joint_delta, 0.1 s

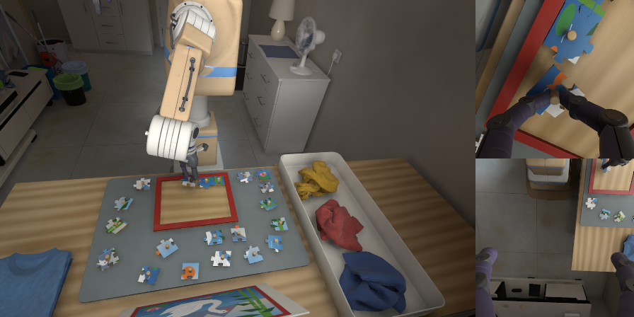R joints 164 -20 -132 72 7 83 147, 279 54 616, 0 0 -100, 0 100 0, 126, tips 0 -74 146, 0 74 147. L joints 29 62 -110 129 -25 -62 65, 53 305 79, 0 0 -100, -55 83 0, 7, tips 0 12 146, 0 -11 146. Torso joints 671. Base. Camera 59 970 805, -21 -71 -68, -98 19 10

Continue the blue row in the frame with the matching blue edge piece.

R500500500497500503500500 L483480492508524465575493t500492497i500513495 T499 B500500500
